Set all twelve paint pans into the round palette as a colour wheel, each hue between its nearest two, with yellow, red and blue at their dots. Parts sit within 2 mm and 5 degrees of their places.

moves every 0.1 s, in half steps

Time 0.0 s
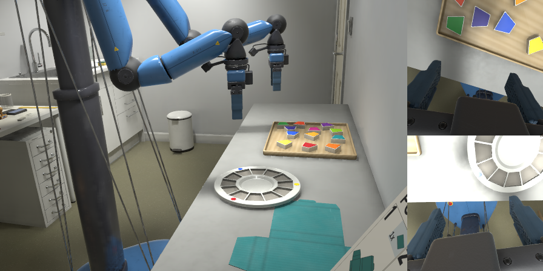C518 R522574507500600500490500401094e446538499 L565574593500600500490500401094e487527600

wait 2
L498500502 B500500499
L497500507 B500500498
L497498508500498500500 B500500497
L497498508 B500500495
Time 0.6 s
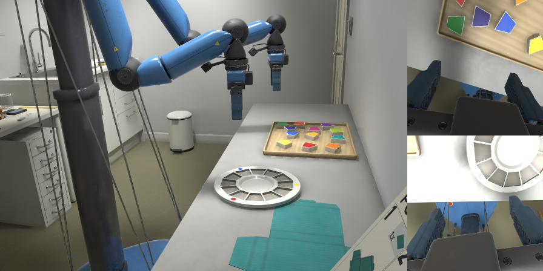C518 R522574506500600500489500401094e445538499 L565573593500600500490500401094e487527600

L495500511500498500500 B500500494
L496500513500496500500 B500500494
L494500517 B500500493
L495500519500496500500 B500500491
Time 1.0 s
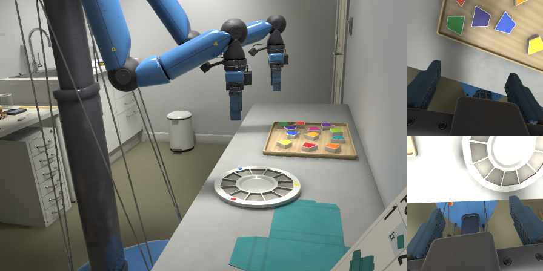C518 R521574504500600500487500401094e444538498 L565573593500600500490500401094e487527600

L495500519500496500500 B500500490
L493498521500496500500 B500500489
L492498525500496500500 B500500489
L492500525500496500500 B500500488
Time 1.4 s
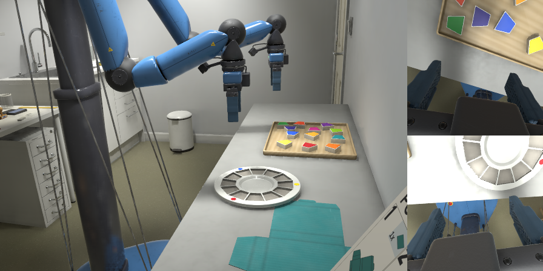C518 R519574501500600500484500401094e442538498 L565573593500600500490500401094e487528600

L492500527500494500500 B500500486
L490500530500494500500 B500500485
L490500532500494500500 B500500485
L491500534500494500500 B500500484
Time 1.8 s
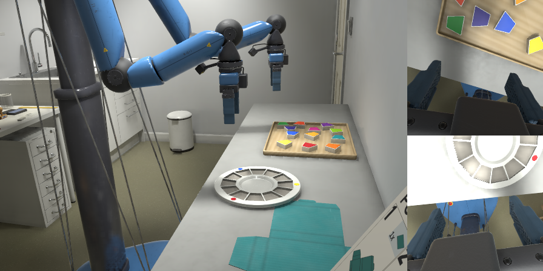C518 R517574496500600500480500402094e440538496 L565574593501600500490500401094e487529599

L489498534502494500500 B500500483
L487498536502492500500 B500500482
L487500538500492500500 B500500482
L488500540500492500500 B500500481
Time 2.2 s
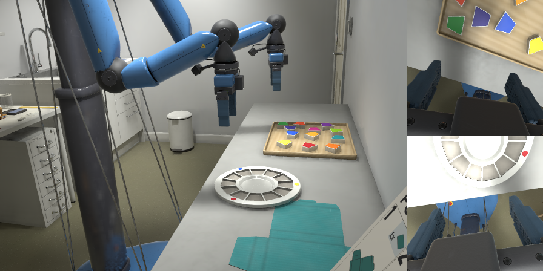C518 R513574491500600500474500403094e437538495 L565573593501600500490500401094e487531598

L488500542500492500500 B500500480
L488500542500492500500 B500500479
L486500542500492500500 B500500479
L486500544500492500500 B500500479
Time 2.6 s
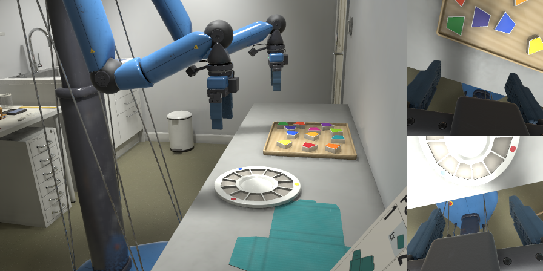C518 R509574485500600500468500405094e433538494 L565574593501600500490500401094e487532597

L484498545500490502500 B500500478
L484498547502490502500 B500500477
L485500549502490500500 B500500477
L485500549500490500500 B500500477
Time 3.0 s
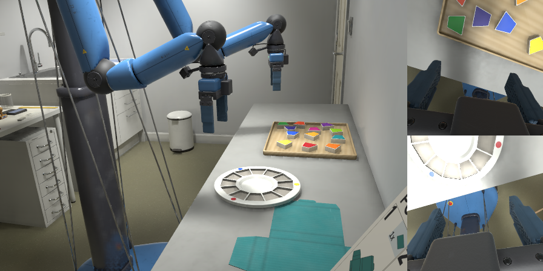C518 R504574479500600500462500408094e429538493 L565573593500600500490500400094e488533595

L485500549500492500500 B500500476
L485500549500492500500 B500500476
L485500549500490500500 B500500476
L483498551500490500500 B500500475
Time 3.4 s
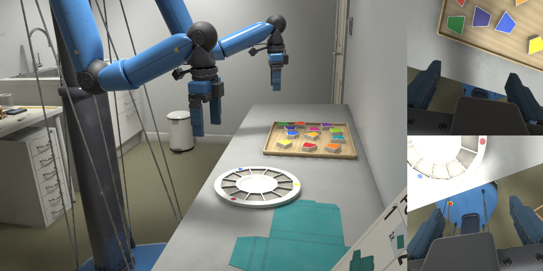C518 R499574473500600500455500411094e424538492 L565574593500600500490500401094e488534593

L483498551502490500500 B500500475
L483500551502490500500 B500500475
L483500551500490500500 B500500475
L483500551500490500500 B500500475
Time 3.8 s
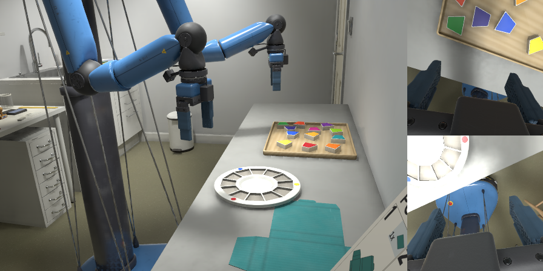C518 R492574466500600500448500414094e420538492 L565573593501600500490500401094e488535590

L483500551500490500500 B500500476
L485500551500490502500 B500500476
L485500551500490500500 B500500475
L485498551502490500500 B500500475
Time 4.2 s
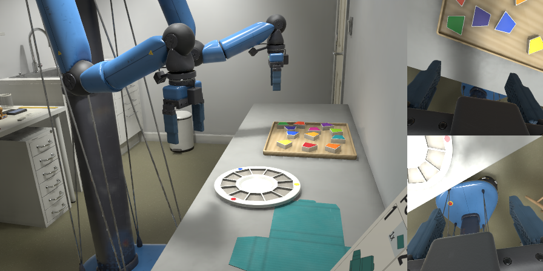C518 R486574462500600500443500418094e415538492 L565574593500600500490500400094e488535588

L485498549502490500500 B500500476
L485500549500490500500 B500500476
L483500549500490500500 B500500477
L485500549500492500500 B500500477
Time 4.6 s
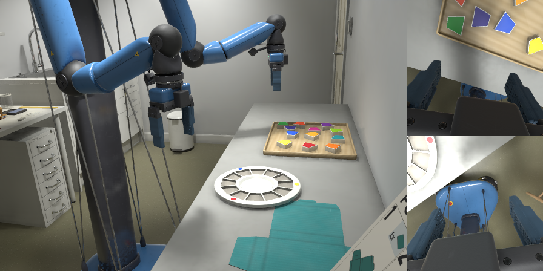C518 R478574456500600500436500423094e411538492 L565573593501600500490500400094e489536585

L486500546502492500500 B500500477
L486500544502490500500 B500500477
L484500545500490500500 B500500478
L486498544500492502500 B500500479
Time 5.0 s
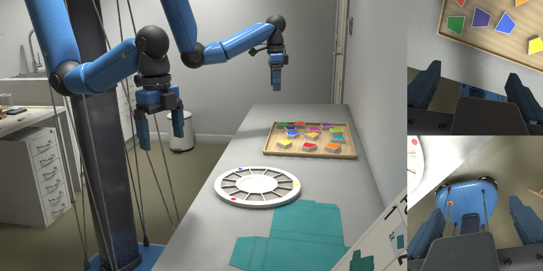C518 R471574452500600500431500428094e406538493 L565574593501600500490500400094e489536582

L486498542500492502500 B500500479
L488500540500492500500 B500500480
L488500540500492500500 B500500481
L487500538502492500500 B500500481
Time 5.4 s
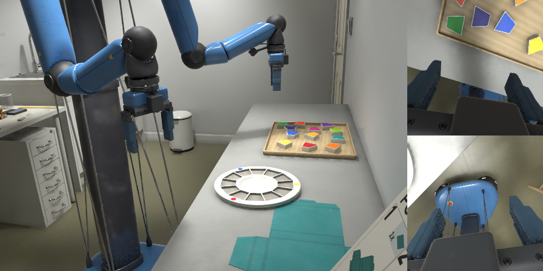C518 R465574449500600500427500432094e403538493 L565573593500600500490500400094e490536579

L487500536502494500500 B500500482
L489500536500494500500 B500500483
L491500534500494500500 B500500484
L490500532500494500500 B500500484
